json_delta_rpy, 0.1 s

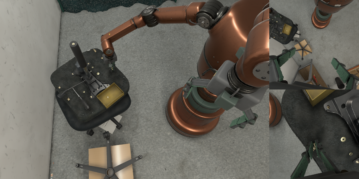R 323 -723 603, 0 0 -100, 87 -49 0, 12. L 553 -43 1329, 0 0 -100, 0 100 0, 138. Camera 819 -111 1817, -34 -26 -90, -61 79 0

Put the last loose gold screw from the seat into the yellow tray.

{"right": {"position": {"x": 0.1, "y": -0.1, "z": 3.7}, "grip": 0.00}}
